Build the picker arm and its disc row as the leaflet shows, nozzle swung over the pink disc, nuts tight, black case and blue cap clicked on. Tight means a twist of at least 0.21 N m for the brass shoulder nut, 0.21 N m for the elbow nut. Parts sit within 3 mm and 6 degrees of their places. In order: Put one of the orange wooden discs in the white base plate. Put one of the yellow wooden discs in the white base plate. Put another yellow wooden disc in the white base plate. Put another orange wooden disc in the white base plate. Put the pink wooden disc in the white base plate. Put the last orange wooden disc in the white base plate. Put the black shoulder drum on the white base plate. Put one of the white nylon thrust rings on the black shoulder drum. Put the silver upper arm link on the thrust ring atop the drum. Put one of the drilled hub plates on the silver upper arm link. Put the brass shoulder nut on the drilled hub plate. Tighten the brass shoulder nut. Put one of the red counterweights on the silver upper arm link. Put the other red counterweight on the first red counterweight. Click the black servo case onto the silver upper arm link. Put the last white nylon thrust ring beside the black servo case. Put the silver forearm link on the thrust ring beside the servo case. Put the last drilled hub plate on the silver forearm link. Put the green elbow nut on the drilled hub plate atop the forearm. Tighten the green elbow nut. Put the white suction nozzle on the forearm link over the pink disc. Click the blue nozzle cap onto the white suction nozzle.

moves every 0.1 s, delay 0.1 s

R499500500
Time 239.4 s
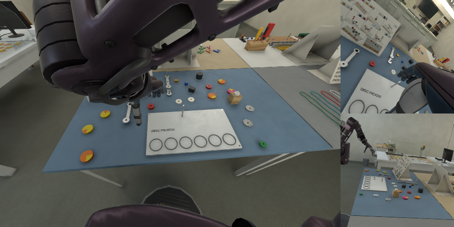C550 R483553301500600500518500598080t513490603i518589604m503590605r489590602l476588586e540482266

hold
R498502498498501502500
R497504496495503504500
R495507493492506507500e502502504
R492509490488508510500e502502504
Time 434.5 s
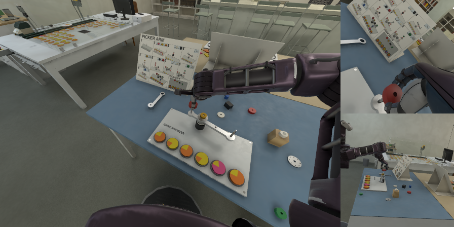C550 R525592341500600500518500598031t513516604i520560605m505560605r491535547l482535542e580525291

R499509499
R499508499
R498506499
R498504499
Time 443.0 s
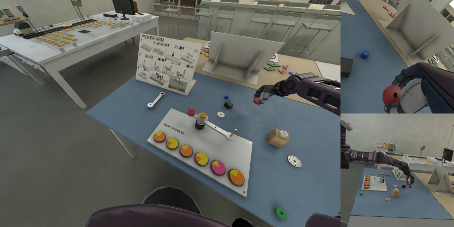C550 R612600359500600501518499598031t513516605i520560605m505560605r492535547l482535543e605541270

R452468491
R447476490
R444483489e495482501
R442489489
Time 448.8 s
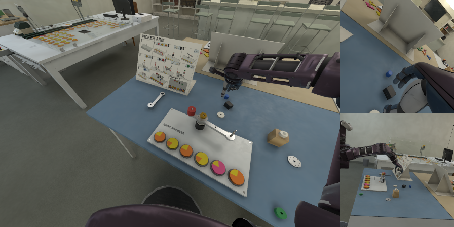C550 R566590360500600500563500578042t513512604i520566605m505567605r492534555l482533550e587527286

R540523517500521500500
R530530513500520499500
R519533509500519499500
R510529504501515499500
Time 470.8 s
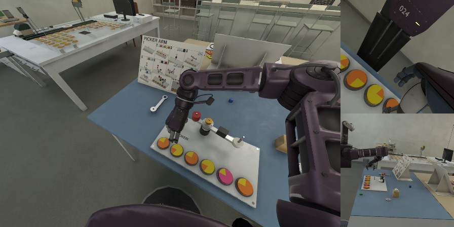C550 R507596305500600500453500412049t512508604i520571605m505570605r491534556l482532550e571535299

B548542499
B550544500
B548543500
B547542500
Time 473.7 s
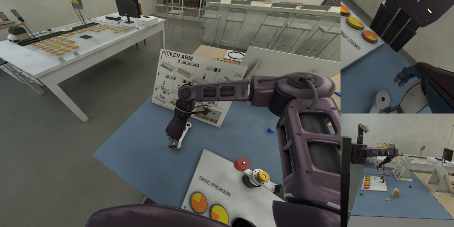C550 R507609304500600500453500412049t512508604i520571605m505570605r491534556l482532550e571542300

R500520499
R500524499
R499521499t500505500i500495500m500495500
R499515499
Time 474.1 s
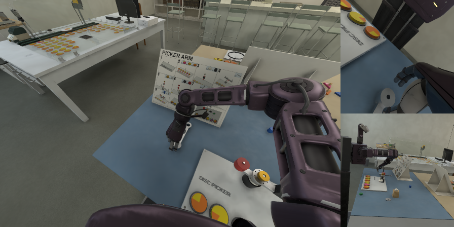C550 R507615304500600500453500412049t512508604i520571605m505570605r491534556l482532550e570547300

R499510499t500505500i500495500m500495500
Rt500504500i500495500m500495500
Rt500504500i500495500m500495500
Rt500504500i500495500m500495500
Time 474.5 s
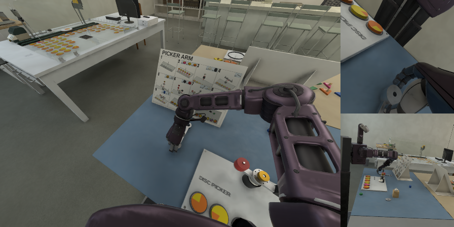C550 R507620304500600500453500412038t513514604i520565605m505564605r491534556l482532550e570550301

Rt500504500i500494500m500495500
R499500499500499500500t500499500i500494500m500495500
Rt500501500i500499500m500499500
Rt501512498i499495499m500496499r500500499
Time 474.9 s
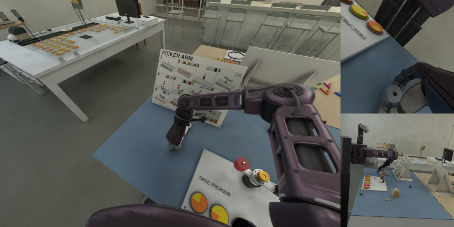C550 R507620304500600500453500412031t512516605i520559606m505559606r491534556l482532550e570550301

R499499500t502525493i498491497m500492496r500500497l501500498
R499497500t503531489i498486495m500487494
R499494499t503529490
R499489499t502529490i498484495m499485494r500500498l501500498
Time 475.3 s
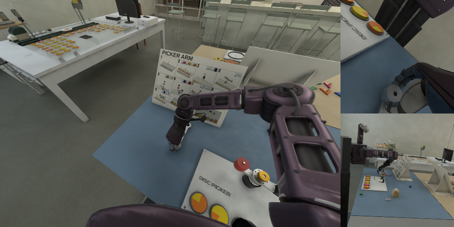C550 R507619304500600500454500411027t513519604i520558605m505559605r492534553l483532548e570550301

R499485499t501521494i499489497m499489497r500500498e501486499
R499488499r500500498l500500498
Rt502524492i499488497m500489496r500500498l500500498
Rt503527491i498487496m500487495r500500498
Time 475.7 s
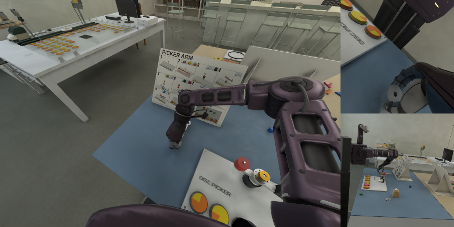C550 R507614304500600500454500411027t512518604i521558605m505559605r492534551l483532546e570545300

Rt503530490i497485496m500485495r500500498l500501498
Rr500501498
R499496500500502500500
R499491500501504500500m500486494r500501498l500501499
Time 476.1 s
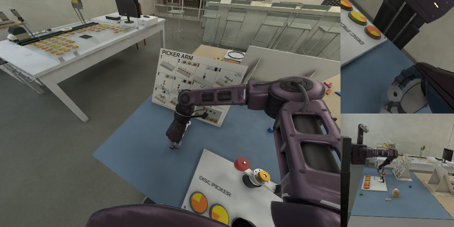C550 R507614304500600500454500411027t512518604i520558605m505558605r492534549l482533544e570545300

R499487499501508500500
R499483499500513500500
R500480500500519500500
R500476500500524500500e518479488
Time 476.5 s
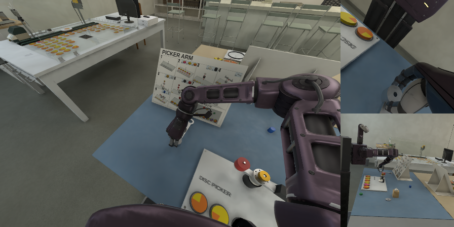C550 R507608304500600500441500419027t512518604i520557605m505558605r492535547l482534543e573543299

R501474500501528499500
R501473501501530499500
R501473502500530500500
R502472502500530500500e516472480
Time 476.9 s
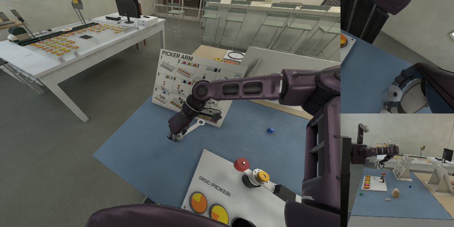C550 R508599305501600501415501448027t512518604i520557605m505558605r492535547l482534543e581534293

R504473503500530500500e514468478
R505473504500530500500e510466477
R506474505500530500500e507465476
R508475507500530499500
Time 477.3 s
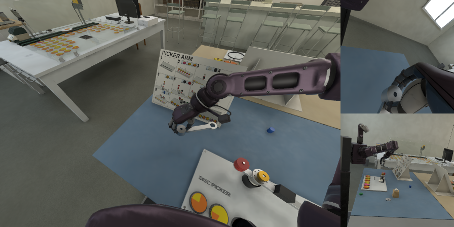C550 R510588306501600500401501488027t512518604i520557605m505558605r492535547l482534543e587522285

R510477509500530499500
R512479511500531499500e502472475
R515483512501530500500e503479477
R517487514500530500500e502483481
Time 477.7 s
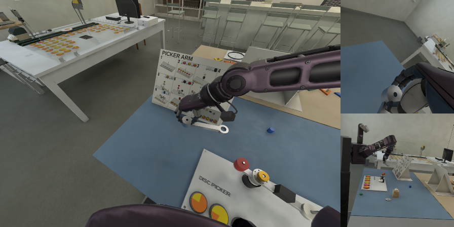C550 R515579311501600500405501531027t512518604i520557605m505558605r492535547l482534543e588509275

R519492516500530499500t503530489r500501499l500501500e501486485
R519496517500530499500e501492489
R519499517500531499500e503499493
R520500517500531499500e507507498
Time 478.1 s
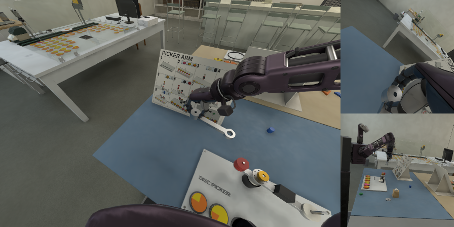C550 R523577317501600499426501567027t512518604i520557605m505558605r492536547l482535543e589504268

R519500517500530499500e511514503
R519501517500530499500e512520506
R517502516500531499500e509521509
R515503513500530499500e502513509
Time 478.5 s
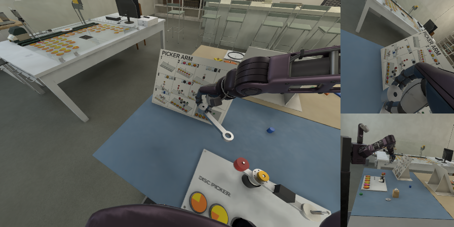C550 R530577323501600499455502589027t512518604i520557605m505558605r492536547l482535543e593509269

R512504511500527499500e496503509
R509505509500523499500e493499509
R507505506500517500500e494499507
R505507504500511500500
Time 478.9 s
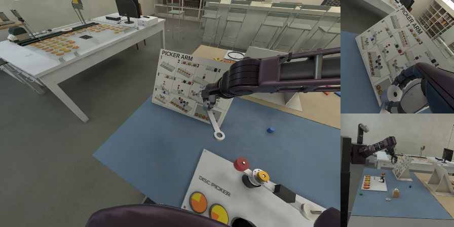C550 R536579329501600498495502600027t512518604i520557605m505558605r492536547l482535543e592512273

R503506502500506499500
hold
hold
R498499499500500500500
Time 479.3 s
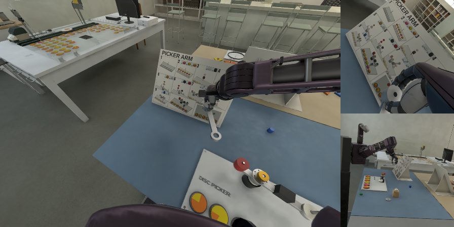C550 R537581330501600498503502600027t512518604i520557605m505558605r492536547l482535543e591512274

hold
B499499499
B496496492
B488490479
B479483464
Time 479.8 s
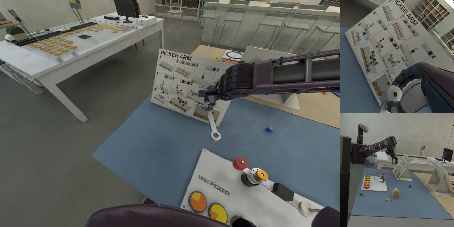C550 R537581330501600498503502600027t512518604i520557605m505558605r492536547l482535543e591512274

B471476450
B465471439
B460468431
B457466427
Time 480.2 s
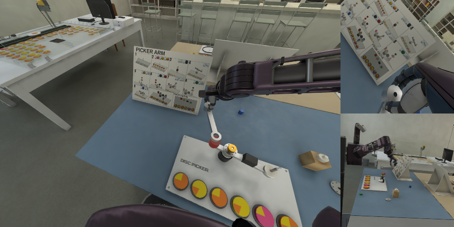C550 R537581329501600498503502600027t512518604i520557605m505558605r492536547l482535543e588512278

B456466427
B459468431
B463471437
B469475446
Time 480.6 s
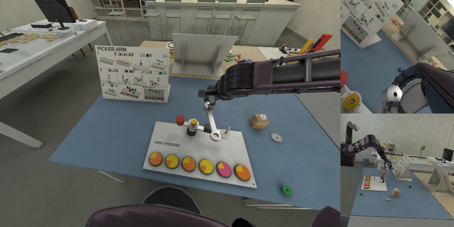C550 R537581330501600498503502600027t512518604i520557605m505558605r492536547l482535543e590512275

B477481459
B485488474
B494495489
hold
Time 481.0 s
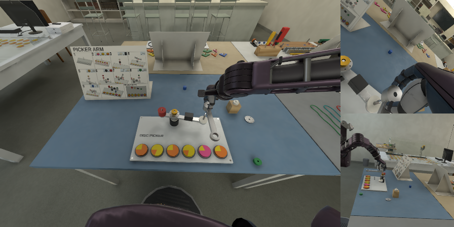C550 R537581330501600499503501600027t512518604i520557605m505558605r492536547l482535543e589512276

hold
hold
hold
hold
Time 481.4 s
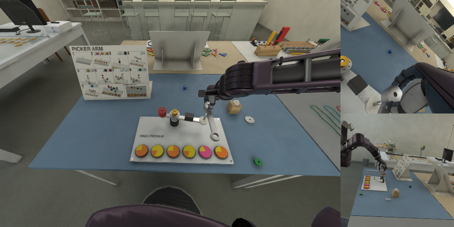C550 R537581330501600498503502600027t512518604i520557605m505558605r492536547l482535543e591512274

hold
hold
R499507501
R500513502
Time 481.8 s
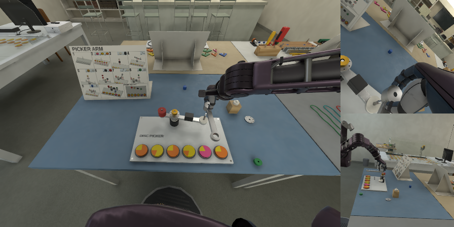C550 R537581330501600498503502600027t512518604i520557605m505558605r492536547l482535543e591512274

R500511501
hold
hold
hold
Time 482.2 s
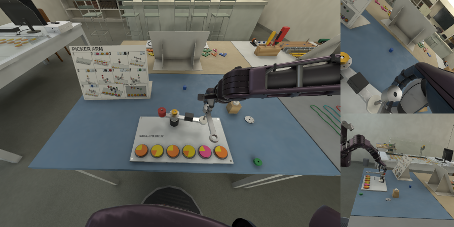C550 R537585330501600498503502600027t512518604i520557605m505558605r492536547l482535543e591514276

hold
R500504499500500501500
R500508499500500502500
R500509498
R499507499t502530489i499486496m500486495
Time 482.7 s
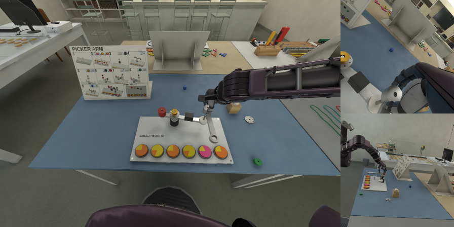C550 R538586330500600498503502600027t512518604i520557605m505558605r492536547l482535543e592516276

R499508499
R499509499
R499510499
R499510499
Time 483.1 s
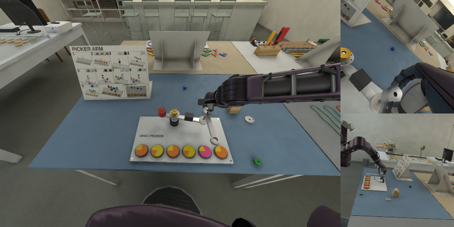C550 R538590330499600498503502600026t511518604i521557605m505559605r492536547l482535543e592518277

R498508500e504511503
R498505500e505512502
R499503500
R499502499
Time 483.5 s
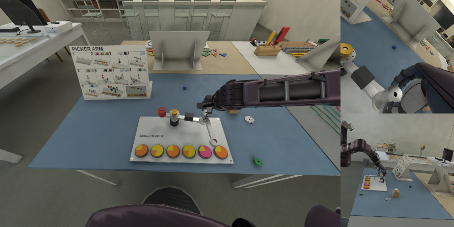C550 R538593330499600498503502600026t511518604i521557605m505559605r492536547l482535543e593522279

Rt505530489
R499500499
hold
hold
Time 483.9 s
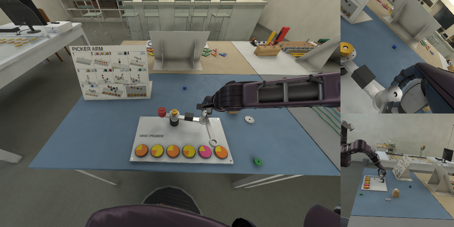C550 R538594330499600498503502600026t511518604i521557605m505559605r492536547l482535543e593523279

hold
R499506500500501499500
R499513500501502499500
R499515500
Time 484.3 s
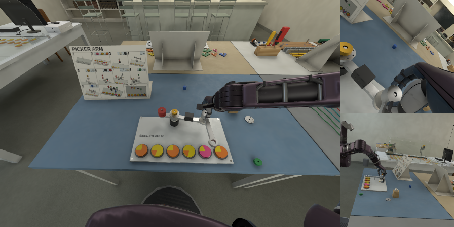C550 R538595330500600498503502600026t511518604i521557605m505559605r492536547l482535543e593524280

R499511499500501500500t504523493i498489497m499489496
Rt501508499i499496499m500496499
R498501499t500499500i500501500m500501500
Rt500497500i500503500m500503500
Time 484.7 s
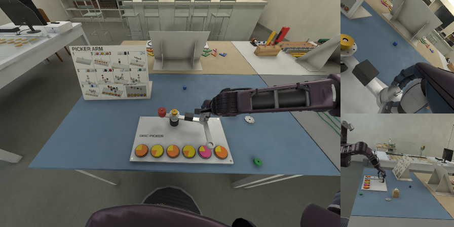C550 R538600330500600499505501600027t512518604i521557605m505559605r492536547l482535543e593527281

Rt500496499i500505500m500505500
Rt500492500i500510500m500510500r500500503l501498502
Rt501494500i499508500m500507500r500499503l501498503
Rt501497500m500503500r500498506l500499504
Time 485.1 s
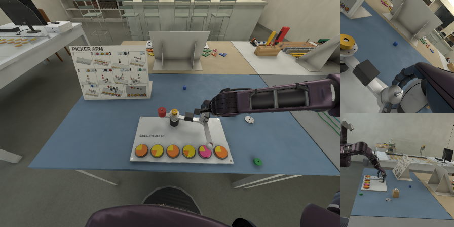C550 R538600330500600499505501600038t512513604i521563606m505565606r492536547l482535543e593527281

Rt501501500i499501500r500499503l500499503
hold
Rr500500502l500500501
Rl500500501
Rl500500501
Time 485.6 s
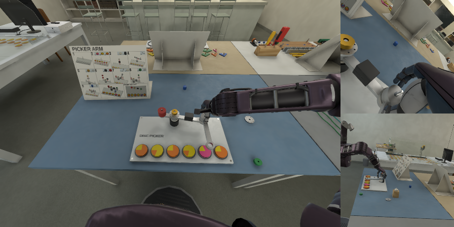C550 R538600330500600499505501600044t513511604i520568606m505568606r492534552l482533547e593527281

Rr500500502l500500501
Rl500500501
Rl501500502
R499492500
R500479500
R510470501t500492500i500508500m500508500
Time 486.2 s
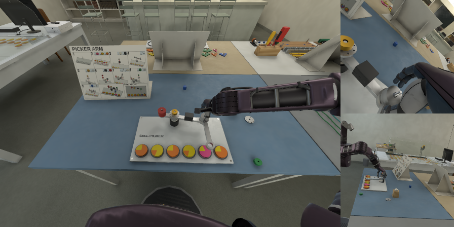C550 R538598330500600499505501600044t513511604i520568606m505568606r492534555l482533550e593526281

R529471504e517486472
R545478508e526500466
R554486510e529513465
R557493511e525515468
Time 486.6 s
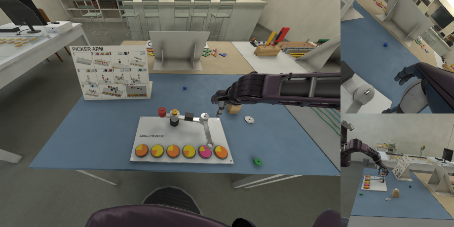C550 R551588333500600499505501600059t513504604i520575606m505575606r492534555l483533550e599522271

R557497511501501499500e522518471
R557499511e518521476
R557501510
R558504511
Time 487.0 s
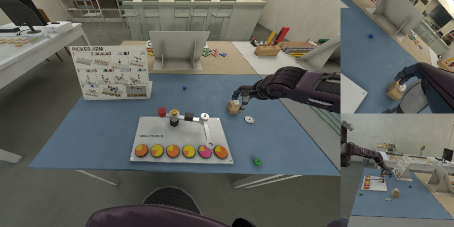C550 R572587337500600499506501600060t513503604i520576606m505576606r492534555l483533550e609530260

R556510511
R552519510
R547529508
R537538507
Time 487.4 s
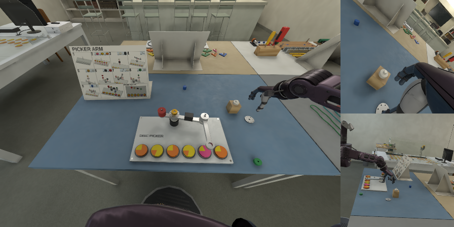C550 R597593343500600499506501600060t513503604i520576606m505576606r492534555l483533550e612536255

R525543505501501499500
R514541503
R505534501
R500522500
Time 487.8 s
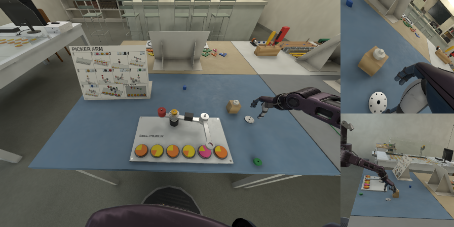C550 R607609345500600500507500600060t513503604i520576606m505576606r492534555l483533550e612543258

R499510499
hold
hold
hold
hold
